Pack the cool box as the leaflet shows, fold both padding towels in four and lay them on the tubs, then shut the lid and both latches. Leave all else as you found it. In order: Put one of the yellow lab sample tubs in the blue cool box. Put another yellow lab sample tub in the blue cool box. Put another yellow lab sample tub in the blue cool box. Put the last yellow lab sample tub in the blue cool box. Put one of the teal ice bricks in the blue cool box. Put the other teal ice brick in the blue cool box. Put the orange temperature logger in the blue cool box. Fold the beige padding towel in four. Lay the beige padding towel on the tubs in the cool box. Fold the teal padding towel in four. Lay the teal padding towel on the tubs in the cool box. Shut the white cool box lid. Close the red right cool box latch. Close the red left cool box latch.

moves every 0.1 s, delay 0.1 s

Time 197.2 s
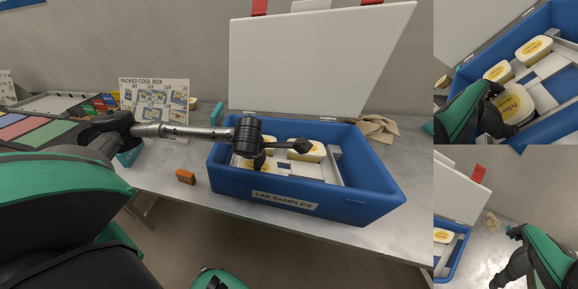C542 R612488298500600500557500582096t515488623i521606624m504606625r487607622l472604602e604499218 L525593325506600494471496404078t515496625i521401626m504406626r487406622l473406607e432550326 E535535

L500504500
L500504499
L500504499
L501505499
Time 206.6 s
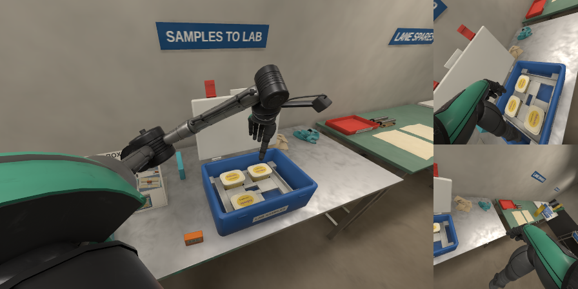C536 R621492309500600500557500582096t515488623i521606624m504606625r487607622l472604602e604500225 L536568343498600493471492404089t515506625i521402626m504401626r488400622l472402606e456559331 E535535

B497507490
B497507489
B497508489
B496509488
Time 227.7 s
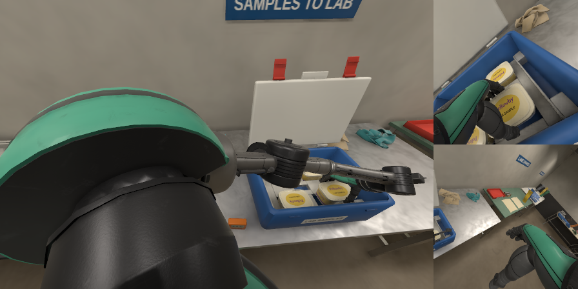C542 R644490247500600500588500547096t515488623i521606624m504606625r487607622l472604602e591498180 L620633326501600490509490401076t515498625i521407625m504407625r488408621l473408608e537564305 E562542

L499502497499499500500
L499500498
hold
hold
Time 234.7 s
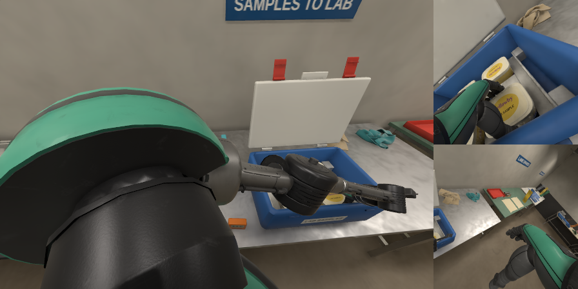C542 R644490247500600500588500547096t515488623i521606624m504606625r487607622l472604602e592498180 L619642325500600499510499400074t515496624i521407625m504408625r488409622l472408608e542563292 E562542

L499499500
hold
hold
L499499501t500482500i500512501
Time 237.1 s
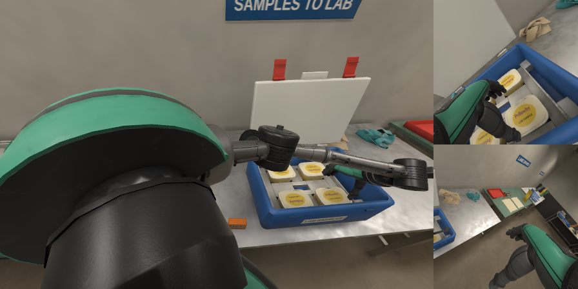C542 R644490247500600500588500547096t515488623i521606624m504606625r487607622l472604602e592498180 L617619328501600497506497400088t515505624i521402625m504402625r488402622l473404607e534561315 E562542

L492476507498502501500
L494482506
L496491504
hold
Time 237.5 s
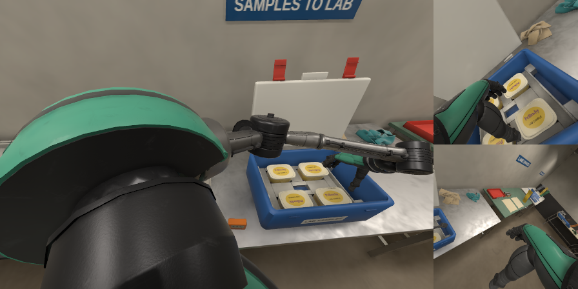C542 R644490247500600500588500547096t515488623i521606624m504606625r487607622l472604602e592498180 L614611330500600495503495400088t515505624i521402625m504402625r488402622l473404607e531557322 E562542

hold
hold
L492497499500504499500t500497500i500504500m500502500r500502500l499503502
L483494499499508499500t500492500i500509500m500508500r500507500l499509503
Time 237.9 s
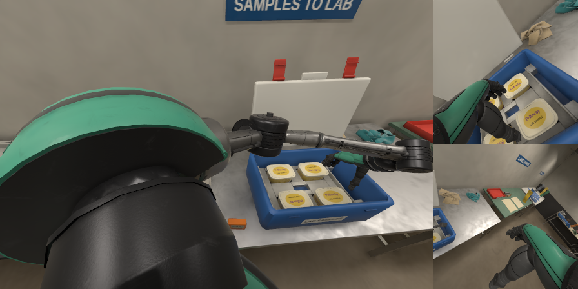C542 R644490247500600500588500547096t515488623i521606624m504606625r487607622l472604602e592498180 L614610330500600494503494400088t515505624i521402625m504402625r488402622l473405607e530557323 E562542

L471491501498512499500t500488500i500513500m500512500r500511500l499510502
L463489502497515500500t500489500i500512500m500512500r500511500l500507501
L459489504497517500500t500491500i500506500m500505500r500505500
L459490505497518500500t500496500i500503500m500505500r500505500
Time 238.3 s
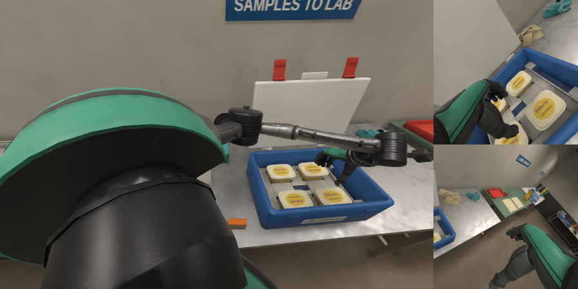C542 R644490247500600500588500547096t515488623i521606624m504606625r487607622l472604602e592498180 L601607331500600492485492401063t515493625i521416625m504414625r488413622l473415609e518558334 E562542

L459489507497518499500t500501500m500501500e449491529
L458489509497518499500t500496500i500504500m500503500e446488526
L458490511497518500500t500499500i500501500e446486521
L459492513497518500500t500496500i500502500
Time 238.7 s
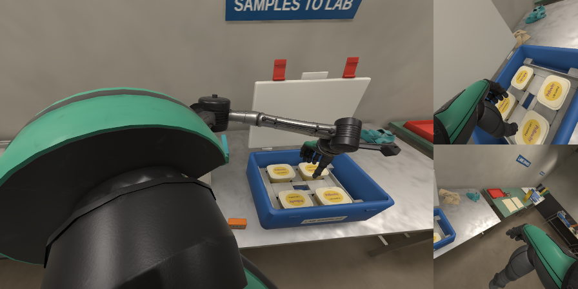C542 R644490247500600500588500547096t515488623i521606624m504606625r487607622l472604602e592498180 L584602334500599489460490409057t515489625i521419625m504417626r488417622l473415609e497555346 E562542

L459494514497518500500t500500499i500498500
L458496513497517500500t500501500
L457498513496517500500t500501500
L457498513496517500500
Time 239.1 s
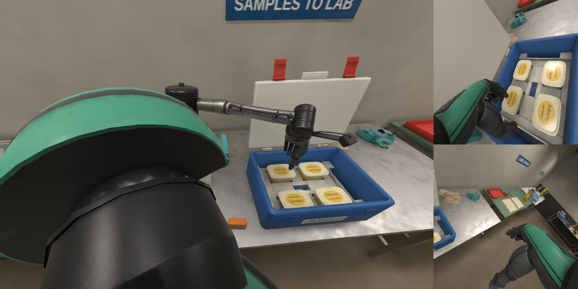C542 R644490247500600500588500547096t515488623i521606624m504606625r487607622l472604602e592498180 L567600339497599486439487422056t515489624i521418625m504418626r488417622l473415609e474549351 E562542

L455499514496517500500
L455500516497516500500
L455500519497515500500
L457500521497514501500
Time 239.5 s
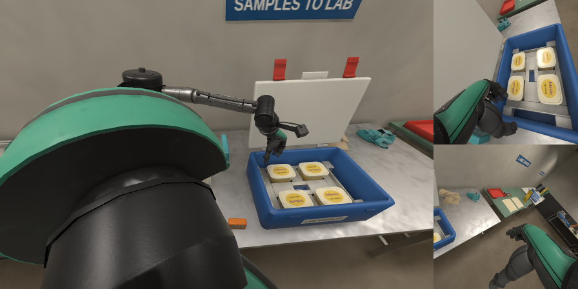C542 R644490247500600500588500547096t515488623i521606624m504606625r487607622l472604602e592498180 L549600345493598483422484440056t515489624i521418625m504418626r488417622l473415609e451538348 E562542

L457500522497514501500
L457500523497515500500
L458500525497516500500e475483481
L461500528497516500500e483493486
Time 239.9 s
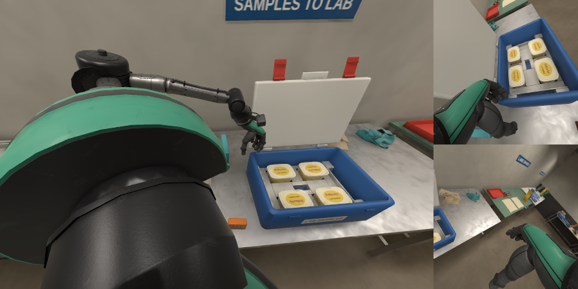C542 R644490247500600500588500547096t515488623i521606624m504606625r487607622l472604602e592498180 L531600354489597481411481458056t515489624i521418625m504418626r488417622l473415609e435526340 E562542

L467501531496517501500
L473501535496517501500
L480503539498513501500
L486504544499509500500
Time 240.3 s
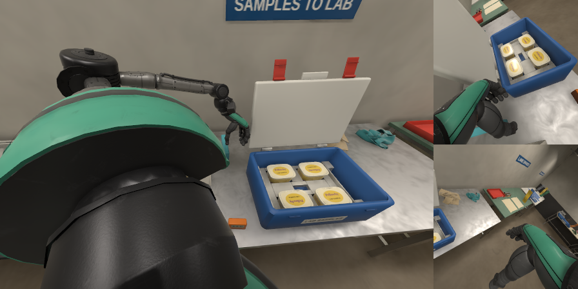C542 R644490247500600500588500547096t515488623i521606624m504606625r487607622l472604602e592498180 L518600367483596479404479480056t515489624i521418625m504418626r488417622l473415609e431525336 E562542

L490506546500505500500
L492508547500503500500
L493511547500503501500
L493513546501503500500
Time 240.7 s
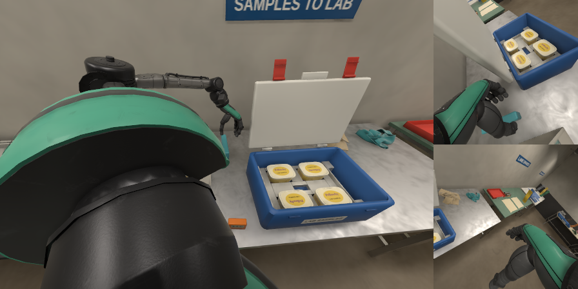C542 R644490247500600500588500547096t515488623i521606624m504606625r487607622l472604602e592498180 L513603386482596479403479487056t515489624i521418625m504418626r488417622l473415609e437530341 E562542

L495518543501503500500
L496523539501503500500
L497534528
L497543517501501501500
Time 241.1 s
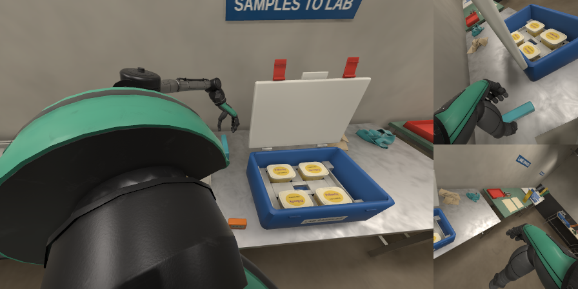C542 R644490247500600500588500547096t515488623i521606624m504606625r487607622l472604602e592498180 L511611403482596480402480491056t515489624i521418625m504418626r488417622l473415609e449537347 E562542

L498540508
L499529504
L500515501
L500505500
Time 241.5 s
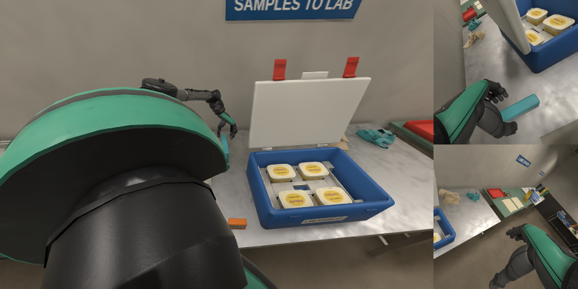C542 R644490247500600500588500547096t515488623i521606624m504606625r487607622l472604602e592498180 L510626407481596480403479492056t515489624i521418625m504418626r488417622l473415609e458544349 E562542

hold
hold
hold
L499505500
L499511500
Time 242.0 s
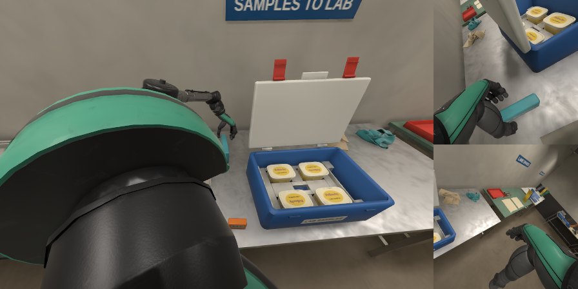C542 R644490247500600500588500547096t515488623i521606624m504606625r487607622l472604602e592498180 L510626407481596481403479492056t515489624i521418625m504418626r488417622l473415609e458545349 E562542

L499518499
L500522499
L500524499
L500522499
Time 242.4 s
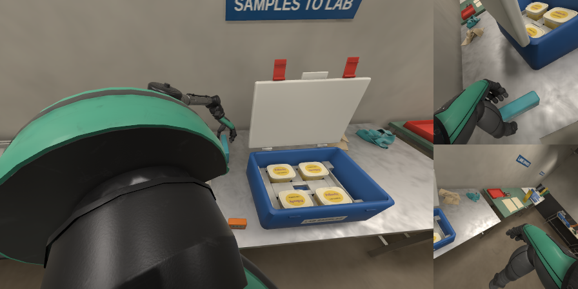C542 R644490247500600500588500547096t515488623i521606624m504606625r487607622l472604602e592498180 L510633406481596481403479492056t515489624i521418625m504418626r488417622l473415609e461548349 E562542

L499518499
L499513499
L500506500
hold
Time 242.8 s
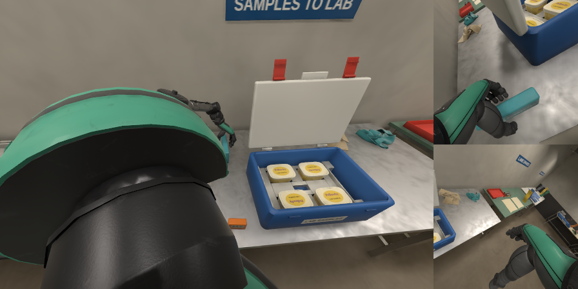C542 R644490247500600500588500547096t515488623i521606624m504606625r487607622l472604602e592498180 L510641406481596481403479492056t515489624i521418625m504418626r488417622l473415609e464552349 E562542

hold
hold
Lt500494500i500506500m500506500r500505500l500506500
Lt500489500i500511500m500512500r500511500l500511500
Lt500488500i500512500m500512500r500512500l500512500
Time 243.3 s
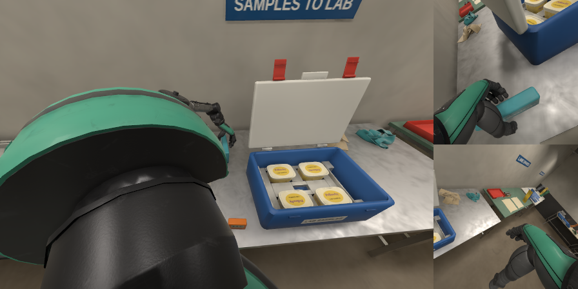C542 R644490247500600500588500547096t515488623i521606624m504606625r487607622l472604602e592498180 L510641406481596481403479492051t515486624i521420625m504421626r488419622l473418609e465553349 E562542

Lt500489500i500512500m500513500r500512500l500512500
Lt500490500i500512500m500513500r500513500l500512500
Lt500490500i500511500m500499499r500511500l500510500
Lt501489497i499504499m500502498r500502499l500503500
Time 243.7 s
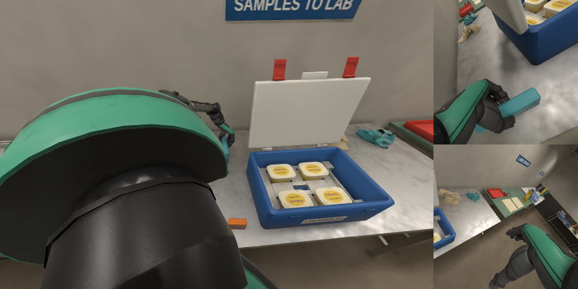C542 R644490247500600500588500547096t515488623i521606624m504606625r487607622l472604602e592498180 L510641406481596481403479492029t515477625i521434626m504433627r488434623l473434609e464553349 E562542

Lt502474491i499508496m500504496r500502499
Lt503465486i499514494m500509497l500498500
Lt503468487r500505498l500501500
Lt503468488i499519494m500512497r501507498l500503499
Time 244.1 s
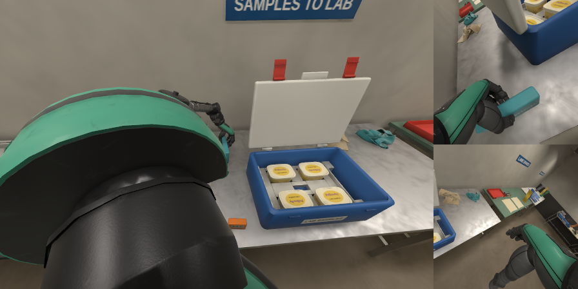C542 R644490247500600500588500547096t515488623i521606624m504606625r487607622l472604602e592498180 L510641406481596481403479492026t515474624i521433625m504432625r487433623l473435609e465553349 E562542

hold
Lr501506498l500503499
Lt502467487i500518494
hold
